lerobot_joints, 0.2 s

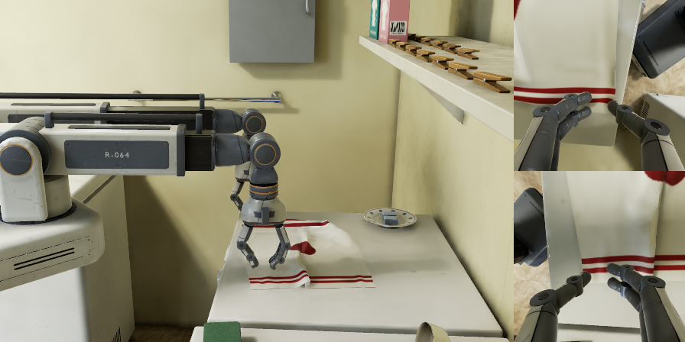R joints 36 88 37 0 -88 2, 423 -436 51, 0 0 -100, 80 -60 0, 22, tips 0 -20 146, 12 19 147, -12 19 146. L joints -32 88 240 0 -89 -10, 609 -177 45, -1 0 -100, -75 67 1, 22, tips 0 20 145, 12 -19 147, -12 -19 146. Torso joints 653. Camera -296 -1256 575, 62 73 -28, 76 -65 -1
{"right_j1.pos": 35.5, "right_j2.pos": 87.9, "right_j3.pos": 36.7, "right_j4.pos": 0.0, "right_j5.pos": -87.7, "right_j6.pos": 1.5, "right_grip.pos": 17, "right_thumb_x.pos": 0.0, "right_thumb_y.pos": -20.3, "right_thumb_z.pos": 145.7, "right_index_x.pos": 11.5, "right_index_y.pos": 18.8, "right_index_z.pos": 147.0, "right_middle_x.pos": -11.5, "right_middle_y.pos": 18.9, "right_middle_z.pos": 146.3, "left_j1.pos": -31.7, "left_j2.pos": 88.0, "left_j3.pos": 239.7, "left_j4.pos": 0.2, "left_j5.pos": -88.5, "left_j6.pos": -10.0, "left_grip.pos": 18, "left_thumb_x.pos": 0.0, "left_thumb_y.pos": 20.4, "left_thumb_z.pos": 145.2, "left_index_x.pos": 11.5, "left_index_y.pos": -18.9, "left_index_z.pos": 146.6, "left_middle_x.pos": -11.5, "left_middle_y.pos": -18.7, "left_middle_z.pos": 146.4, "t1.pos": 652.5}

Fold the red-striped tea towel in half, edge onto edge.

{"right_j1.pos": 36.0, "right_j2.pos": 86.2, "right_j3.pos": 33.9, "right_j4.pos": 0.0, "right_j5.pos": -86.0, "right_j6.pos": 1.1, "right_grip.pos": 18, "right_thumb_x.pos": 0.0, "right_thumb_y.pos": -20.0, "right_thumb_z.pos": 145.0, "right_index_x.pos": 11.5, "right_index_y.pos": 18.6, "right_index_z.pos": 147.0, "right_middle_x.pos": -11.5, "right_middle_y.pos": 19.2, "right_middle_z.pos": 146.3, "left_j1.pos": -31.4, "left_j2.pos": 87.1, "left_j3.pos": 238.8, "left_j4.pos": 0.2, "left_j5.pos": -87.7, "left_j6.pos": -8.4, "left_grip.pos": 18, "left_thumb_x.pos": 0.0, "left_thumb_y.pos": 20.5, "left_thumb_z.pos": 145.2, "left_index_x.pos": 11.5, "left_index_y.pos": -19.0, "left_index_z.pos": 146.6, "left_middle_x.pos": -11.5, "left_middle_y.pos": -18.9, "left_middle_z.pos": 146.3, "t1.pos": 652.5}
